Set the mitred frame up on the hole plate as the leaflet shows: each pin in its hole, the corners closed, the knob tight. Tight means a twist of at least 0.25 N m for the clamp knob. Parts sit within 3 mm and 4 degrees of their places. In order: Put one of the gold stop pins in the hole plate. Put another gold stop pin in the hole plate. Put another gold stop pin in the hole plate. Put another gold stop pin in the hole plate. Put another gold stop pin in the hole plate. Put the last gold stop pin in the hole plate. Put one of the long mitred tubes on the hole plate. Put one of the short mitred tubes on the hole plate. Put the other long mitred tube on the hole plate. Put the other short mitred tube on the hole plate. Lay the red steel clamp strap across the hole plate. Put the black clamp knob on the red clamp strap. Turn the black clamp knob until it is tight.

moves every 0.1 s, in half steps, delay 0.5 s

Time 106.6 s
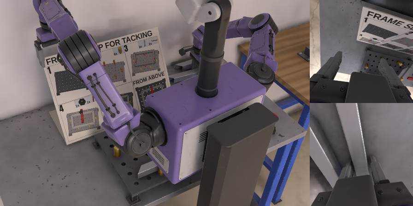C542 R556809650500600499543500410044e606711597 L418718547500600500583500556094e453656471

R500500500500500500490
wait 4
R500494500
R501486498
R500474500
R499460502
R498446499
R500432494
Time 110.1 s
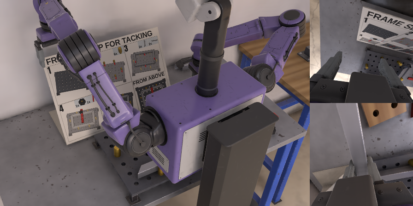C542 R547780588501600500545500411030e628699585 L418719547500600499583501556094e453655471

R409494420499496502500
R412494419
R416496414
R418500413497496501500
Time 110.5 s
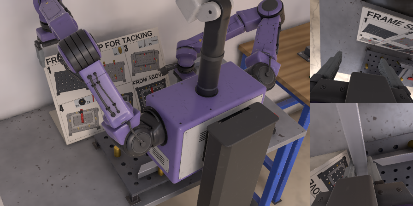C542 R531781578501600500547500412030e608692592 L418718547500600499583501556094e453655471

R422502415
R425504418
R434518428499498502500
R446534442
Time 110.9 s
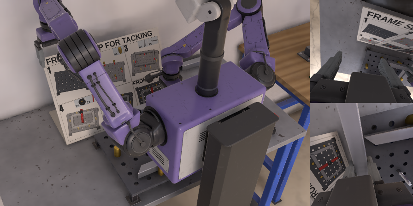C542 R517781565500600500548500412030e589689594 L418718547500600499583501556094e453655471

R464550460
R481556477
R492552493
R498544499
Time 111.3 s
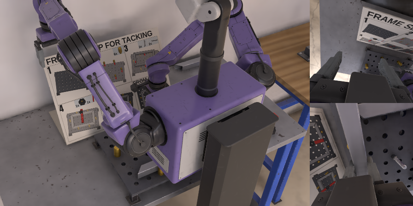C542 R504782552501600500550499413030e571690592 L418718547500600499583501556094e453655471

R499532502
R502520501
hold
hold
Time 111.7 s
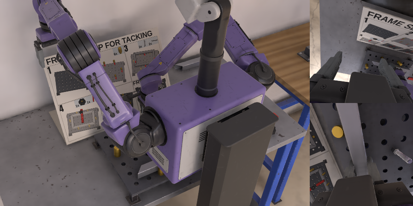C542 R498790546500600500550500413030e559695589 L417718547500600500583500556094e453655471

hold
hold
R502498501
hold
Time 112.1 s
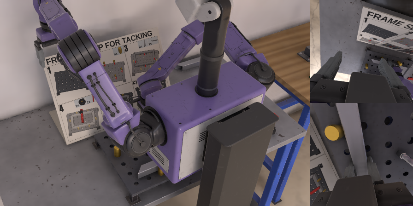C542 R498795546500600499550499413030e557699589 L418718547500600500583500556094e453655471

R504500501
hold
R502498501
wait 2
R502498501
R504498501
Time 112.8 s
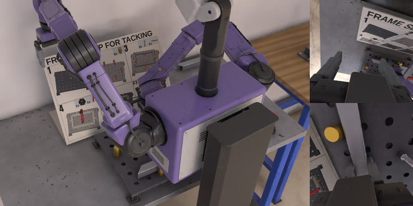C542 R498796546500600499550500413030e557699590 L417718547500600500583500556094e453655471

hold
R504498501
hold
hold
R500498500
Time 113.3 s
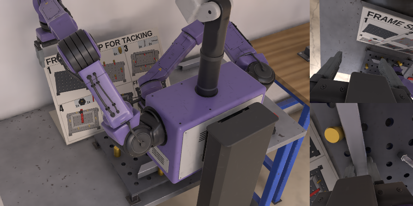C542 R499796546500600499550500413030e557699590 L417718547500600500583500556094e453655471

hold
hold
R500500500500500500514
hold
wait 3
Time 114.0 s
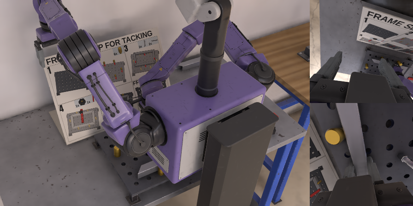C542 R499796547500600499550499413030e557699590 L418718547500600500583500556094e453655471

hold
R501490498
R501480498
R500464500
R501454503
R502442505
R505436509
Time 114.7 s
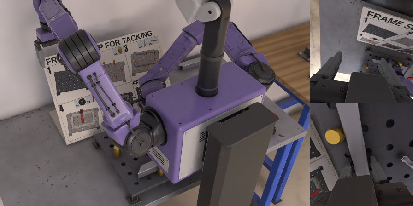C542 R499796547500600499550499413044e557699590 L418718547500600500583500556094e453655471

R524438525
R545448544
R569466564
R580482580
